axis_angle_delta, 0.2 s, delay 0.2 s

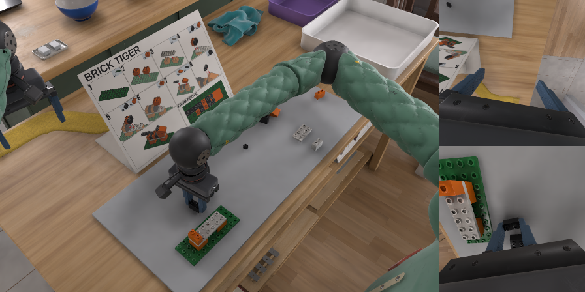R 584 135 26, 0 0 -100, 96 29 0, 31. L 820 367 266, 0 0 -100, 0 100 0, 110. Camera 126 427 829, 52 -42 -74, -64 -76 -2

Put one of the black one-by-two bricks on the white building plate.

right position: 0.0 0.0 1.2; rotation: 0.64 -0.74 -0.22 0.1; gripper: 1.8
